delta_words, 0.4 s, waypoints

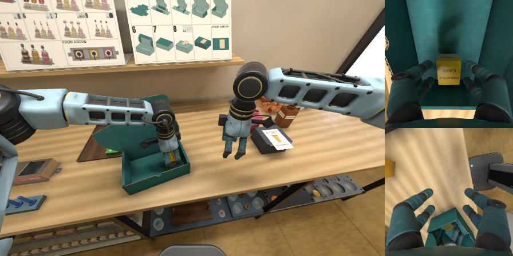R 127 337 271, 0 100 -1, -14 -1 -99, 57, tips 19 -36 131, 19 36 131, -19 36 131, -19 -36 131. L -90 449 307, 0 100 1, -38 0 92, 58, tips 19 37 131, 19 -37 131, -19 -37 131, -19 37 131. Base. Head 0 43. Camera 496, 0 68 73, 100 0 0

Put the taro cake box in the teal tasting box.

R right 0 tipaway 0 close 1t500500500i500500500m500499500r500500500 L left 30 up 142 near 10 tipaway 10 cw 10 tipleft 3 open 1t500500500i500499500m500499500r500500500 B500500500
